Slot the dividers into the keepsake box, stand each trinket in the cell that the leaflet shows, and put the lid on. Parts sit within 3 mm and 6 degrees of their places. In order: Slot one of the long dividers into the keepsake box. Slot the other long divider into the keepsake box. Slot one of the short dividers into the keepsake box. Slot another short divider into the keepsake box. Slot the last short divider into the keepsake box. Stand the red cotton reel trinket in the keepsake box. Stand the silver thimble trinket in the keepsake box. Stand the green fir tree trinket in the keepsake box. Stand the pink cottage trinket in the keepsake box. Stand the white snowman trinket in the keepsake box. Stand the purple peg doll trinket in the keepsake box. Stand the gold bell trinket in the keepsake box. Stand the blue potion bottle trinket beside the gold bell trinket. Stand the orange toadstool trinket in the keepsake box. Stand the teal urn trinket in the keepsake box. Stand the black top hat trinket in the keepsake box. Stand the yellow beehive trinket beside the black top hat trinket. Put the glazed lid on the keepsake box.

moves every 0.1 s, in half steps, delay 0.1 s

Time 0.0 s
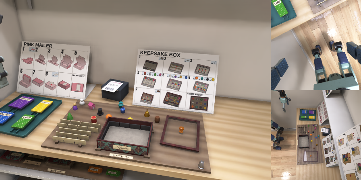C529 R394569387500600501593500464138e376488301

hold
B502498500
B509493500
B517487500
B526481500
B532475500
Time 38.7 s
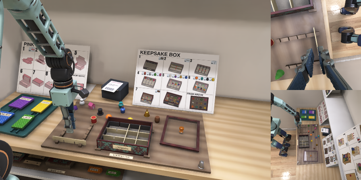C529 R439631414501600500488501401014e433495356

R488536498e507514526
R497526500
hold
hold
hold
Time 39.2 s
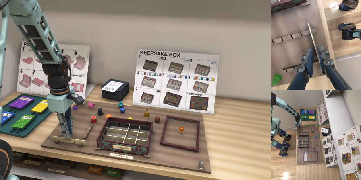C529 R436637414501600500482500402014e433497361

R500508500
R498518499
R498528499
R500534500
R500530500
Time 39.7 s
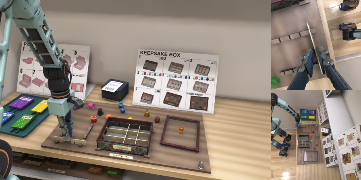C529 R436641414501600500482500402014e434498363

R500522500
R500512500
R500504500
hold
R500500500500500500486
R500500500
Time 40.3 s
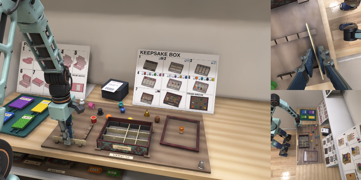C529 R436645414501600500482500402014e434500367

hold
hold
hold
hold
hold
hold
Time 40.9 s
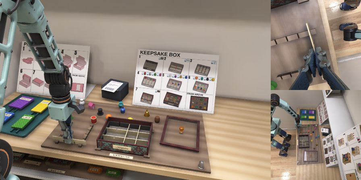C529 R436645414501600500482500402002e434500367

hold
hold
R500484500
R500464500
R498446499500498500500
R501438498500492500500
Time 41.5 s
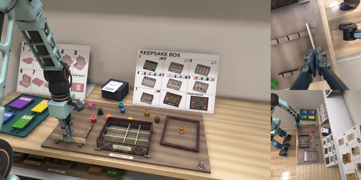C529 R436641414501600500482501402001e434499364

R506442499500480500500
R513452503499468502500
R528468507499462502500
R540484508499462502500
R549496510498462499500
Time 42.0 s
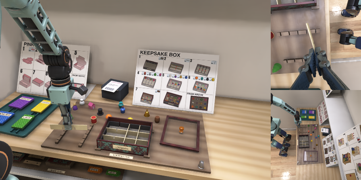C529 R439628415500600501503501400001e434494354

R551500511498462499500
R548500511500462500500
R549500510501462498500
R551500511501462498500
R549500510500462500500
